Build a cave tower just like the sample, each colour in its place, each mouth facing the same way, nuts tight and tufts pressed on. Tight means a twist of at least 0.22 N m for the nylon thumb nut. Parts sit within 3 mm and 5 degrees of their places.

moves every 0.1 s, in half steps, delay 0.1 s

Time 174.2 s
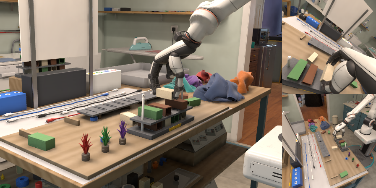C514 R525567528500600500428500569066t521524676i534610678m509611678r486560580l469559572e626450459

R508532486499478502500
R506524492500486500500
R502512497500494500500
R501504498
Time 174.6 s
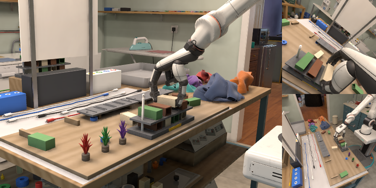C514 R526572526500600501420500560066t521524676i534610678m509611678r486560580l469559572e625450460

R501500498497500500500
hold
hold
R501508498500502500500
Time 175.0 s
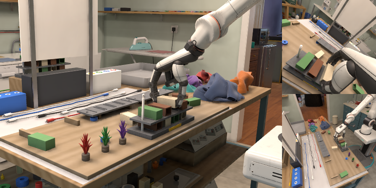C514 R526573526500600500420500560066t521524676i534610678m509611678r486560580l469559572e624450460

R499518494
R499518494
R501512498t502508499i499494499m500496499
R502506501t501503500i500498500m500499500
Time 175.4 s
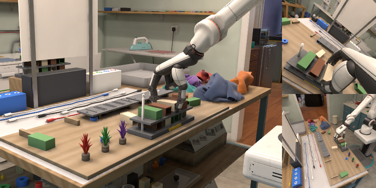C514 R526576525500600500420500560066t521523676i534610678m509611678r486560580l469559572e623450462

Rt500499500i500501500m500501500
Rt499499500i500501500m500502500
Rt499499500i500502500m500502500
Rt500498500i500502500m500502500
Rt500494500i500505500m500505500r500499502l500499502
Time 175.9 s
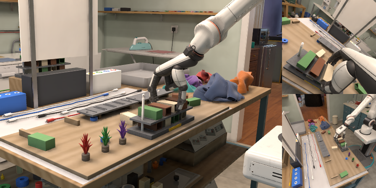C514 R526576526500600500420500560071t521521676i534613678m509613678r486560580l469559572e622450462

Rt500490500i500509500m500509500r500496504l501496504
Rm500507500r500498508l501498507
R501500498r500499506l501499505
Ri499501500r500500504l500500503
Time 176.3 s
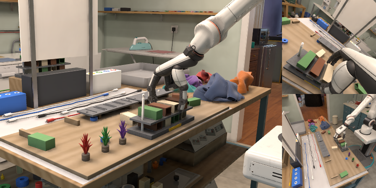C514 R526576526500600500420500560089t521512677i534622678m509622678r486557586l470556578e622450462

Rr500500503l500500502
Rr500500503l500500502
Rr500500503l501500502
Rr500500503l501500502
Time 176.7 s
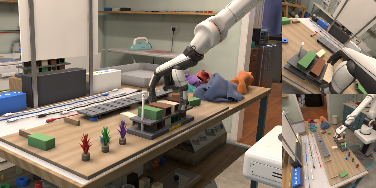C514 R526577525500600500420500560090t521511676i533622678m509622678r486557591l469556581e622450462

Rr500500503l500500503
Rl500500502
R500494500t501498500i500502500m500503500
R496472505t501494500i500506500m500506500l501500501
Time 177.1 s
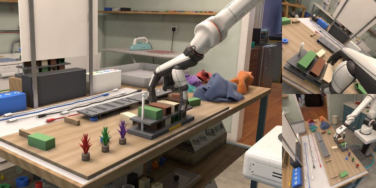C514 R526576525500600500420500560090t521511676i533622678m509622678r486557594l469556584e623450462

R488452509t500495500i500505500
R467450521
R445464534
R424480549
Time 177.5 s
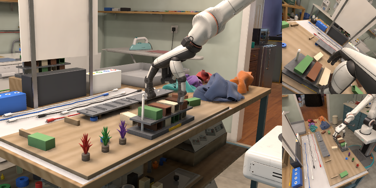C514 R521568529500600500420500561100t521506677i533627678m509627678r486557594l470556585e621450463

R414496556
R411510556
R410518558
R413526558
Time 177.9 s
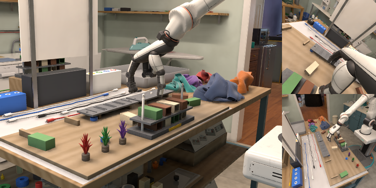C514 R502568541502600499420502560100t521506677i533627678m509628678r486557594l470556585e602453476

R416530557
R417532555
R418532554
R424532549504502505500
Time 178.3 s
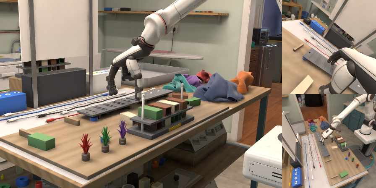C514 R482575553502600499420502560100t521506677i533627678m509628678r486557594l470556585e584463488

R440528540
R469514522
R491502508
hold
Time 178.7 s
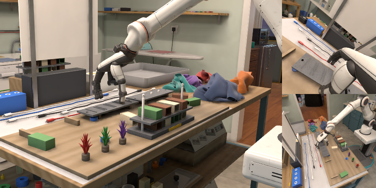C514 R471580560501600499421501561101t521506677i533627678m509628678r486557594l470556585e577468493

hold
hold
hold
hold
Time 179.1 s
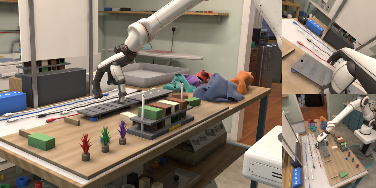C514 R471580560500600500421500561101t521506677i533627678m509628678r486557594l470556585e577468493

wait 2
R502518497
R504538495500498500500
R504540495
R504524498
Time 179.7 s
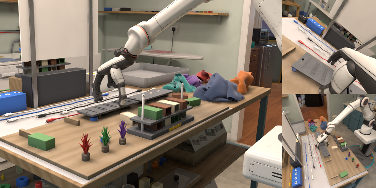C514 R471585559500600500420500560101t521506677i533627678m509628678r486557594l470556585e575470494

R501508498
R503502500
hold
R503498500t500504500i500497500m500497500
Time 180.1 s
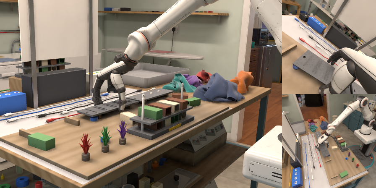C514 R471588559500600500420500560101t521506677i533627678m509628678r486557594l470556585e575470494

Rt500509500i500491500m500492500
Rt500513500i500487500m500488500
Rt500501500i500499500m500499500
Rt500507500i500498500m500498500r500500498l500500499
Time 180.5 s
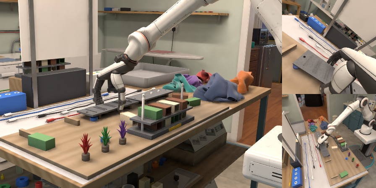C514 R471587559500600500420500560083t521514677i533618678m509618678r486557594l470556585e575470494

Rt501518499i499492500m500493499r500500496l500500496
Rt502530496i499486499m499486497r500500496l501500496
Rt502529496i499486499r500500496l501501496
Rt502531495i499483498m499485497r500500496l501501496
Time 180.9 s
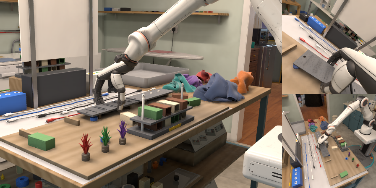C514 R472588559500600500420500560079t521517676i533618678m509618677r486557590l470556581e575470494

R500492500t502530496m500485498r500500496
R502484501i499484499m500486498r499501496l500501497
R503476500t501529496i499485499r499501496l500501497
R503472500t501527496i499486499m500488498r500501496l500501497
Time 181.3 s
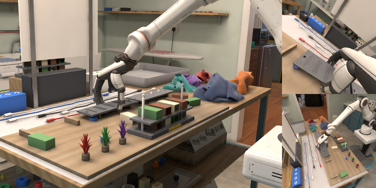C514 R472586559500600500420500560079t521517677i533617678m509617678r486558585l470557577e576469493

R501478498t501526497r500501497l500501497
Rt501525497i499487499r500501497
Rt501524497m499489498r499502498l500501498
hold
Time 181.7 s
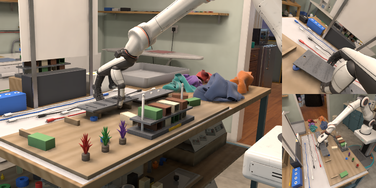C514 R471583559500600500420500560079t521517677i533617678m509617678r486559581l469559573e576469493

R504494498i499488499r499502499
R514482491
R530468480
R547456467
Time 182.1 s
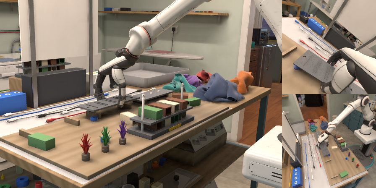C514 R474581557500600500420500560079t521517677i533617678m509617678r485560580l469559572e579466491

R556450457
R562446453
R566444451
R567444450
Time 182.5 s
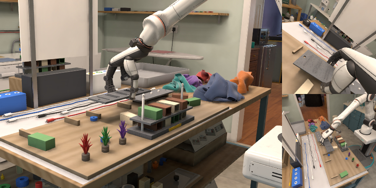C514 R488570547499600501420498560079t521517677i533617678m509617678r485560579l469559572e594457481

R567444450
R567446450
R566446451
R556454457
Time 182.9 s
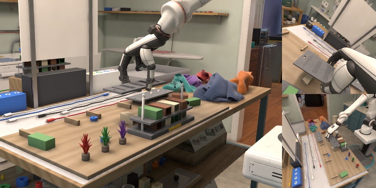C514 R502559536498600501420498560079t521517677i533617678m509617678r485560579l469559572e611451469

R549466464
R537484473
R527496480
R519500487
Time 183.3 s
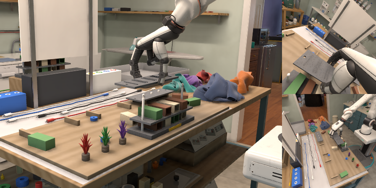C514 R510555530499600501420499560079t521517677i533617678m509617678r485560579l469559572e620450463

R514498491
R510498493
R506498495
R504496498498500499500
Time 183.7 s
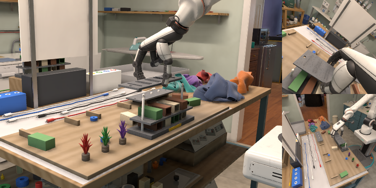C514 R512555528500600500420500560079t521517677i533617678m509617678r485560579l469559572e622450462

hold
hold
hold
R517496487
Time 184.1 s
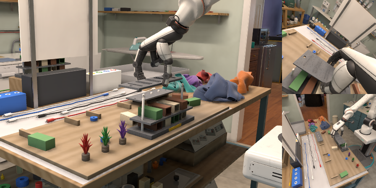C514 R512555528500600500420500560079t521517677i533617678m509617678r485560579l469559572e622450462

R532496477
R541494471
R540496472
R528500479
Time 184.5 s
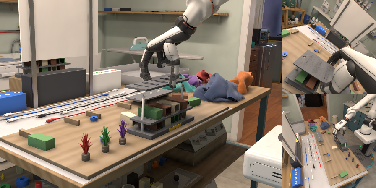C514 R520555523500600500420500560079t521517677i533617678m509617678r485560579l469559572e631451457

R518502486498498499500
R512502491
R507500498
R503504500
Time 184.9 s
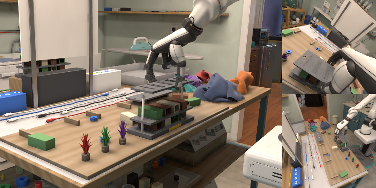C514 R523556520500600500420500560079t521517677i533617678m509617678r485560579l469559572e633451455

R503506500
R501506498
R500506500
R502510501
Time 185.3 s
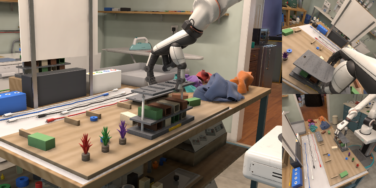C514 R523558520500600499420501560079t521517677i533617678m509617678r485560579l469559572e632451456

R502510501
R503506500
hold
hold
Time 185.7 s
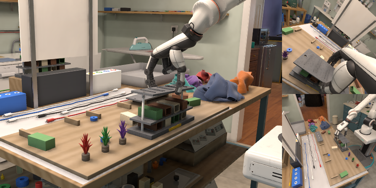C514 R523560520500600499420500560079t521517677i533617678m509618678r485560579l469559572e631451456

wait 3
R500498500
hold
hold
R499490502
R496486502
R497486500
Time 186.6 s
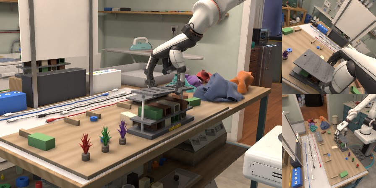C514 R522560520500600499420500560079t521517677i533617678m509617678r485560579l469559572e631451456

R500492497
R501496496
R504496495
R505496496
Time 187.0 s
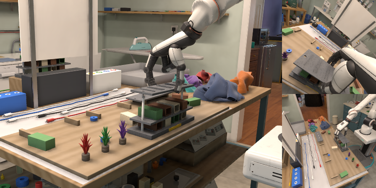C514 R522559520500600500420500560079t520517677i533617678m508618678r485560579l469559572e632451456

R505496496
R506496499
R505496504
R504496505
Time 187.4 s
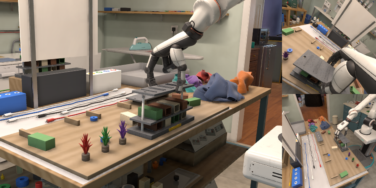C514 R523559520500600500420500560079t520517677i533617678m509618678r485560579l469559572e632451456

R502496507
R501496506
R499496504
R498496503
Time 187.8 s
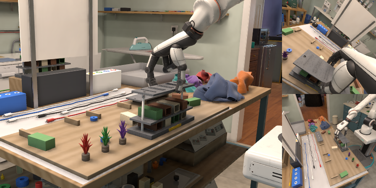C514 R523559521500600499420501560079t522517677i533617678m509617678r485560579l469559572e632451456

R496496502
R497498500
R500498497
R502498497
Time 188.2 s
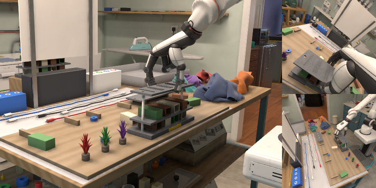C514 R522559521500600499420501560079t522517677i533617678m509617678r485560579l469559572e631451456

R505498496
R504502498
R503506500
R501506498
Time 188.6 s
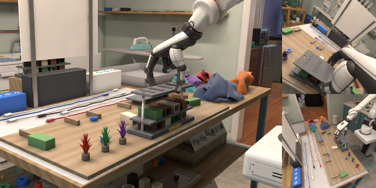C514 R523560520500600499420500560079t521517677i533617678m509617678r485560579l469559572e631451456

hold
hold
R502496501
hold
R500498500
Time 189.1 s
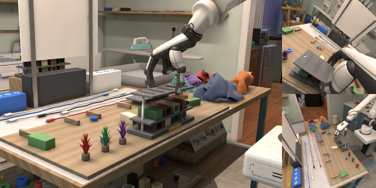C514 R523561520500600499420500560079t521517677i533617678m509617678r485560579l469559572e631451456

R500500500503500500500
R502500501
R502500501
R500500500
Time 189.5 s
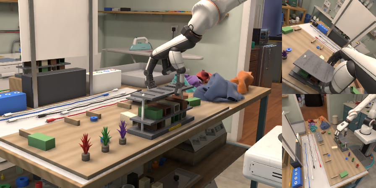C514 R523561521500600501420500560079t521517677i533617678m509617678r485560579l469559572e631451457

R498500499
R500498497
R502496497
R505496496
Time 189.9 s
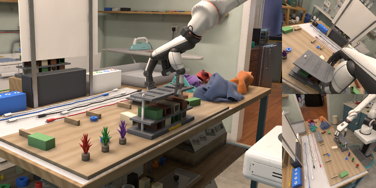C514 R522562520500600501420500560079t521517677i533617678m508617678r485560579l469559572e631451457

R506496499
R504498501
R503498502
R502502501
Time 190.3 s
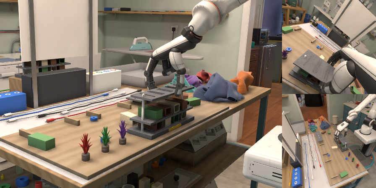C514 R523562520500600501420500560079t521517677i533617678m509618678r485560579l469559572e631451457

R500504500
hold
R501498498
hold
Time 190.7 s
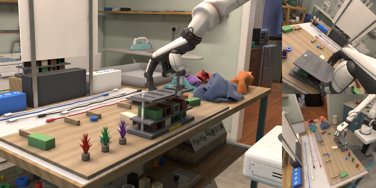C514 R523563520500600501420500560079t521517677i533617678m509618678r485560579l469559572e630451457

hold
R500510500501500498500
R500524500
R503530500
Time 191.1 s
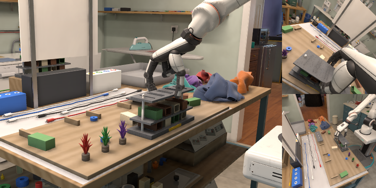C514 R523565520501600501420500560079t521517677i533617678m509618678r485560579l469559572e628450458

R503528500
R501520498t500523497i499487499m501489498
R501514498t500518499i499490500m501492499
Rt500506500i500497500m500497500
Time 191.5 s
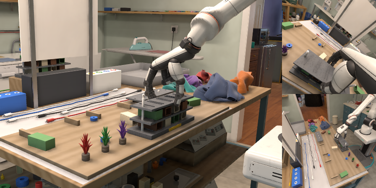C514 R523571520501600501420500560079t521517677i533617678m509618678r485560579l469559572e626450460

Rt500499500i500501500m499500500
Rt500499500i500501500m499501500
Rt500499500i500502500m500502500
Rt500498500i500502500m500502500
Rt500494500i500505500m500505500r500499502l500499502
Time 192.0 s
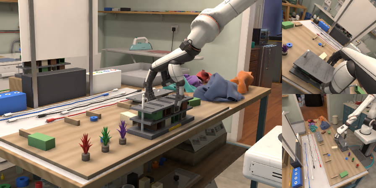C514 R523571520501600501420500560085t521514677i533620678m509620678r485560579l469559572e626450460

R502500501t500491500i500508500m500508500r501496504
Ri500506500m500506500r500498508l501497507
Rr500499506l501499504
Rr500500504l501498507
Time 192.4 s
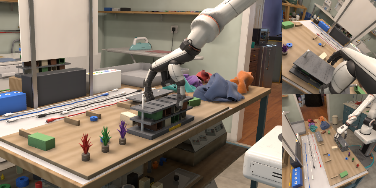C514 R523572520501600501420500560100t521506677i533628678m509627678r486557586l469557577e626450460

Rr500500503l501499506
Rr500500503
Rr500500503
Rr500500503
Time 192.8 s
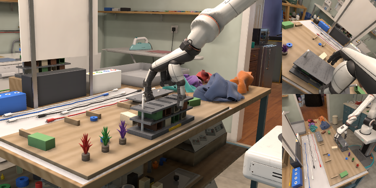C514 R523572520501600501420500560101t521505677i533628678m509628678r486557591l470556584e626450460

R500496500t501502500i500498500m500497500r500500503l500500501
R497478500t501504500i500496500m500495500
R490460503500502500500t500504500i500496500m500495500
R471464509498508499500t500504500i500496500m500495500
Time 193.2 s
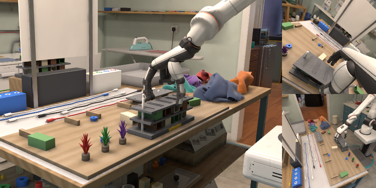C514 R522567520501600501420500560094t521508677i533624678m509623678r486557594l469556585e627450459

R448480516498512499500t500504500i501495500
R423494523498516499500t500504500
R408500527499520502500t500502500i500499500m500498500
R407504528499520502500t500508500i499497500m500495499r500500497l501500497
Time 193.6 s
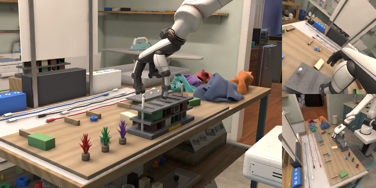C514 R506565525502600499428502570086t521512677i534620678m508620678r486557594l469556585e613451466

R418512524499518502500t500501500i500499500m500499500r500499500l501500500
R441532519502514501500i500501500m500502500r500500501
R464552511502508501500
R486564505i500501500
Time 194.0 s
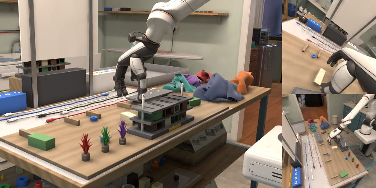C514 R492572529503600498436504577084t521514677i534620678m508619678r486557594l470556585e597454473

R499564502
R503540500500500503500
hold
hold
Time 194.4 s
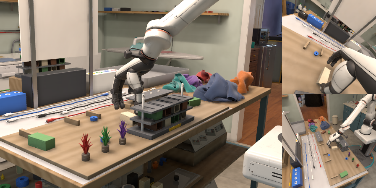C514 R491581529502600498437503577085t521514677i534620678m509620678r486557594l470556585e592456475

R506498499
hold
R506504499
R508510499
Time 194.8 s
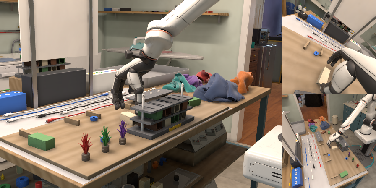C514 R492581529502600498437503577085t521514677i534620678m509620678r486557594l470556585e593456475

R507524500
R503532500
R503532500
R503522500
